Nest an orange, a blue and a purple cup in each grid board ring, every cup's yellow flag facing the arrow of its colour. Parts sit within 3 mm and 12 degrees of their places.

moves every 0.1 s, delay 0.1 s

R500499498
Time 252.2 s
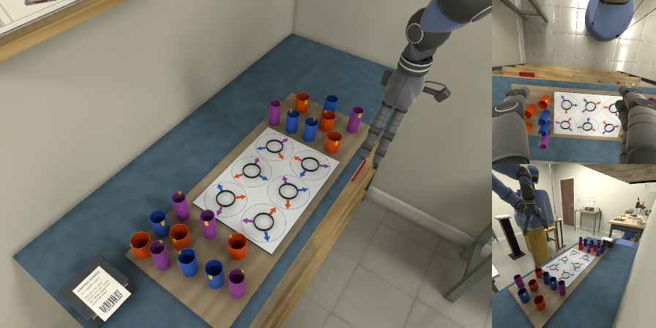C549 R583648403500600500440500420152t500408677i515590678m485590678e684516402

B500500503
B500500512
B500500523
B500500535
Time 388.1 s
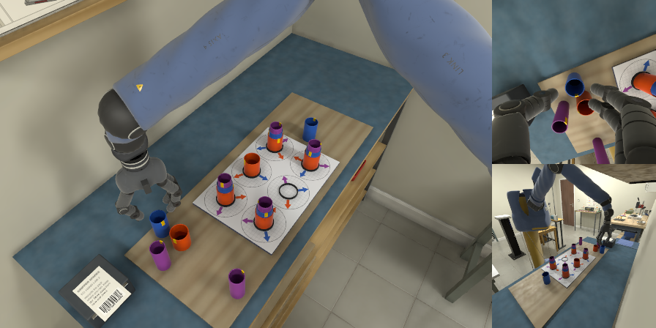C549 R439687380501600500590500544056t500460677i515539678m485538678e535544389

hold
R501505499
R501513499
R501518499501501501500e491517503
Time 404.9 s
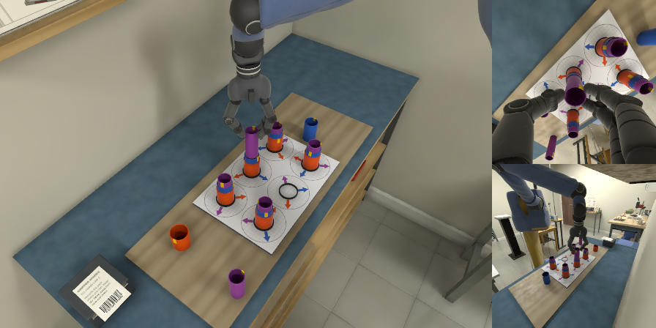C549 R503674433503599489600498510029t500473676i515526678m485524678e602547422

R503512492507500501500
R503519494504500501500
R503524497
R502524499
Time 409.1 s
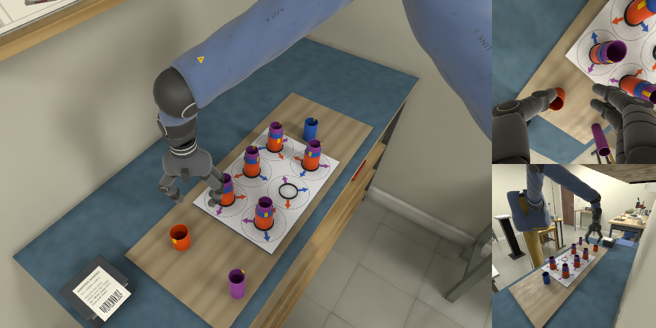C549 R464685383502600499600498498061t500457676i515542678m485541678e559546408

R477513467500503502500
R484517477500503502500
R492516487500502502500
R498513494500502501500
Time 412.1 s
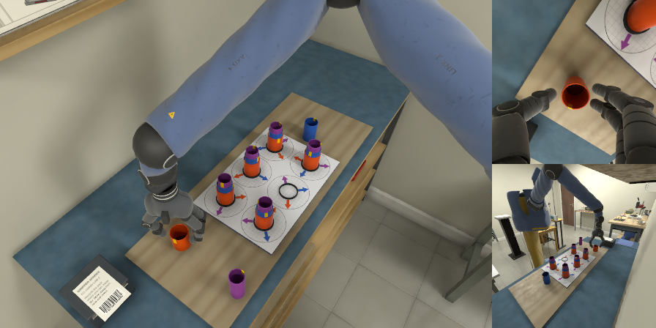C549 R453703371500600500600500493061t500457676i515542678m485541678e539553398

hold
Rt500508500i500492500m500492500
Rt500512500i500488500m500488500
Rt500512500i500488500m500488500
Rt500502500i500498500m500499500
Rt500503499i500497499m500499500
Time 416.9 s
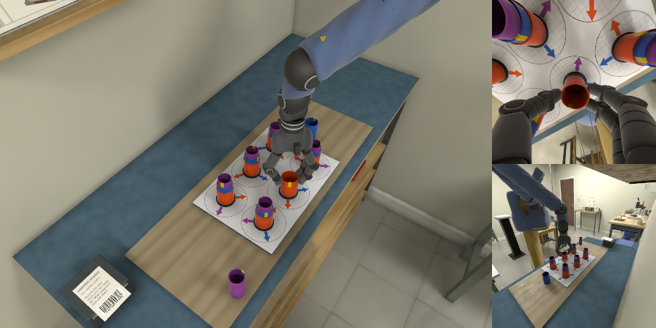C549 R530699410503599487598500520041t500468676i515532678m485531678e613541420

R501500502
R501499502
R501500499503500501500
R502501496506500501500
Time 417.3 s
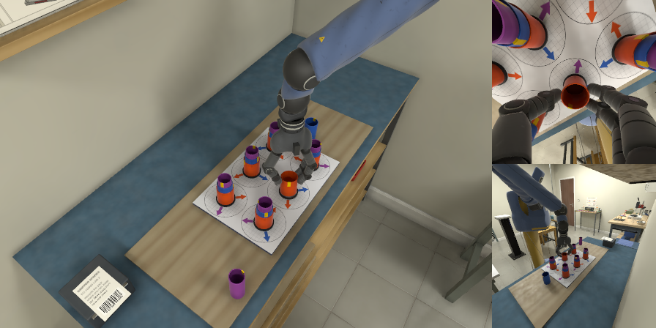C549 R530700412502599487598500520041t500468676i515532678m485531678e612542420

R502501494507500501500
R502501493507500502500
hold
R502499498
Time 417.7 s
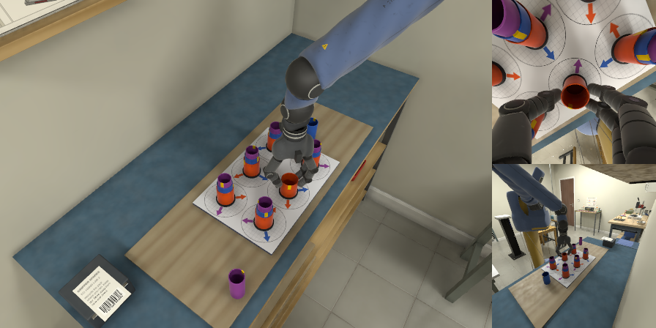C549 R530701410501600497598500519041t500468676i515532678m485531678e611541420

R501499499
hold
Rt500507498i500494499m500496499
Rt500502500i500498500m500499500
Rt500499500i500501500m500501500
Rt500498500i500502500m500502500
Rt500497500i500503500m500503500
Rt500496500i500504500m500504500
Rt500492500i500508500m500509500
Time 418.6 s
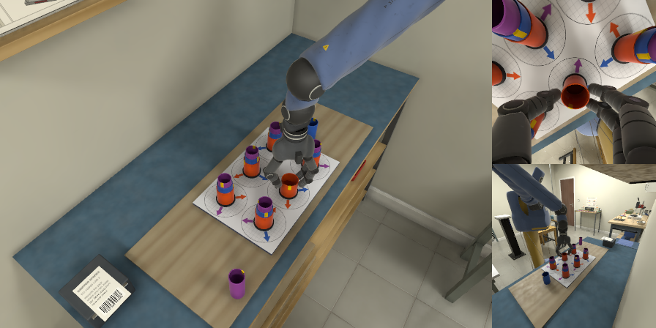C549 R530701409501600497598500519046t500465676i515535678m485533678e611541420

Ri500506500
hold
Ri500501500m500502500
hold
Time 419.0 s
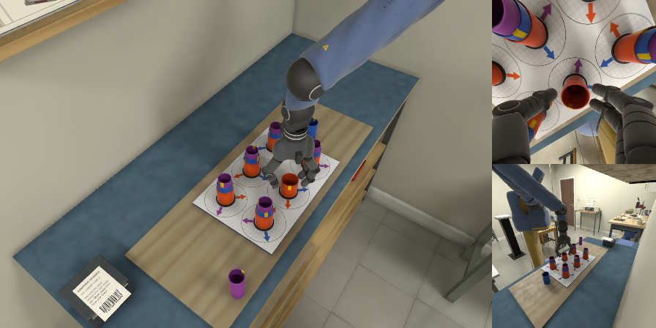C549 R530701409501600497598500519061t500458676i515541678m485541678e611541420

hold
R501491499
R501481500
R502471502
R504466506
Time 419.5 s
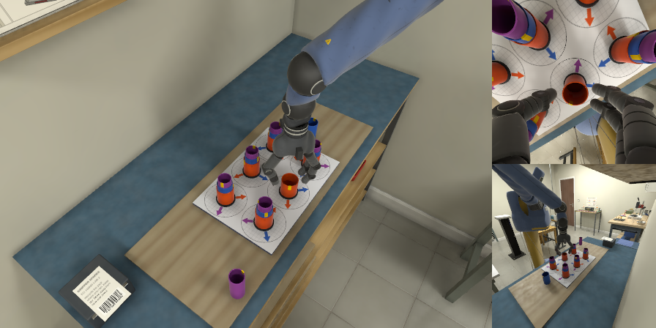C549 R530696410500600497598500519061t500458676i515541678m485541678e613539419

R509468520
R514474534500499500500
R517484543500498500500
R519493547
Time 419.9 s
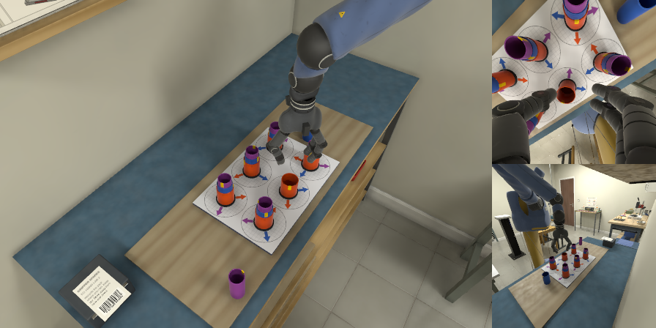C549 R535684421500600497598500521061t500458676i515541678m485541678e620529413

R519499547500499499500
R519499547501498500500
R519500547
R519500546501498500500
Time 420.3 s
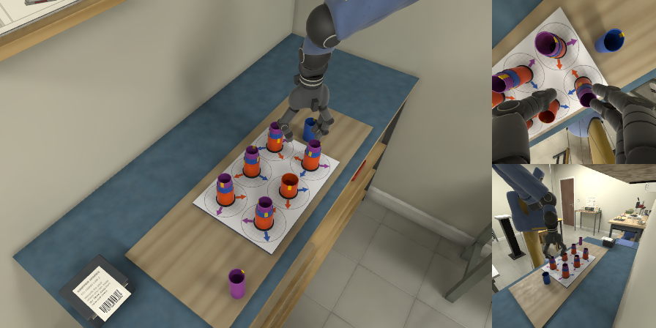C549 R543684442500600497597500523061t500458676i515541678m485541678e624527411

R519501546
R518502545502499500500
R515506538502498501500
R512510528502498501500
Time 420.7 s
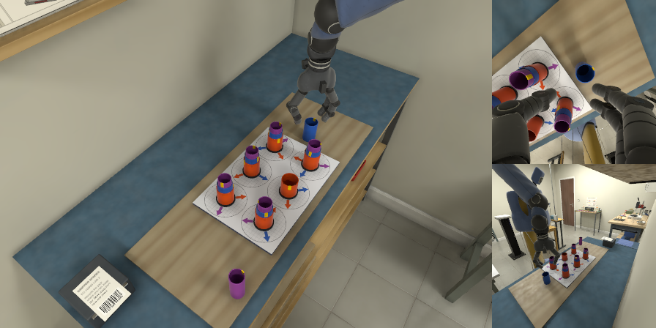C549 R552685462500600498597500525061t500458676i515541678m485541678e625528412

R508512517
R504511507502499500500
R502506501
R501501499
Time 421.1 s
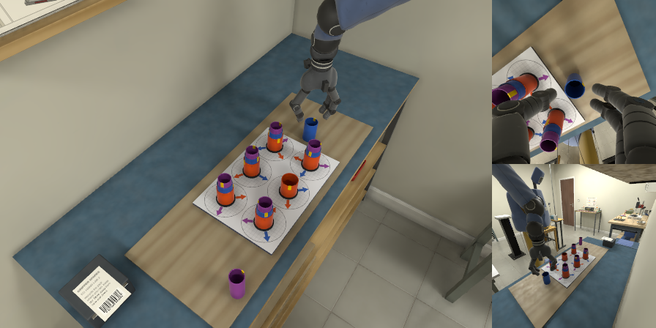C549 R555691469500600499596500527061t500458676i515541678m485541678e623532414

hold
hold
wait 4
R500504499
R500511499
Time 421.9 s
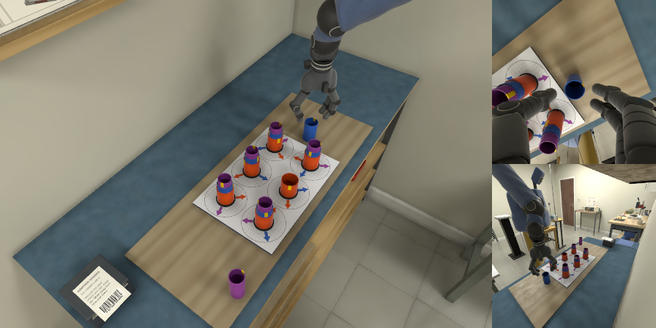C549 R555691469500600500596500527061t500458676i515541678m485541678e623532415

R500513499
R501511499
R501509498
R501506498
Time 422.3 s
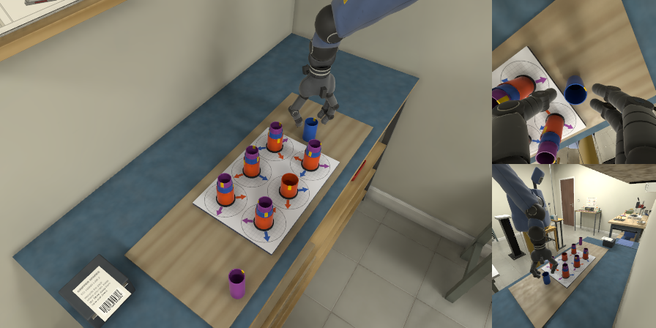C549 R554697469500600500596500527061t500458676i515541678m485541678e622535417

R502503499
R502500499
hold
hold
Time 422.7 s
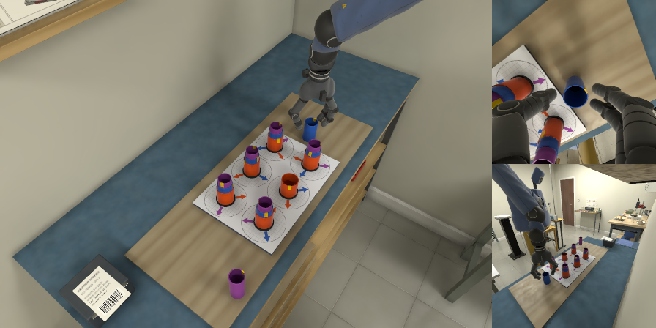C549 R554699469500600500596500527061t500458676i515541678m485541678e621537418

Rt500504500i500496500m500496500
Rt500512500i500488500m500488500
Rt500512500i500488500m500488500
Rt500512500i500488500m500488500
Rt500502500i500498500m500498500
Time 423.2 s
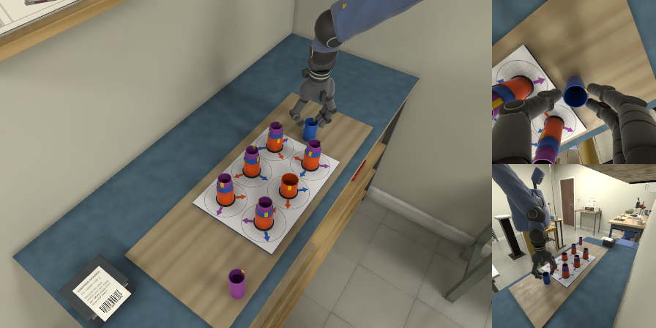C549 R554699469500600500596500527040t500468677i515531678m485531678e621537418

Rt500505499i500497499m500497499
Rt500508497i500495498m500495498
Ri500494498m500494498
R501497499t500509498i500493499m500493499
R501490499500503500500t500508498
